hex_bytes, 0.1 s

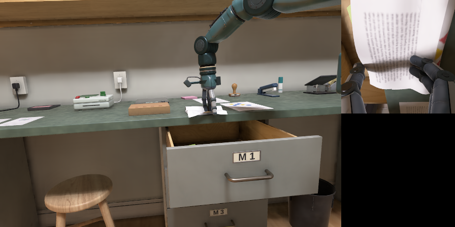R 139 135 776, 4 100 -3, -9 4 100, 67, tips 0 -58 124, 10 24 123, -10 23 123. Camera 336, -1 18 98, 100 5 0

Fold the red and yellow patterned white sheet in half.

8008008008008008004CD8007DC7EE800800800800800800
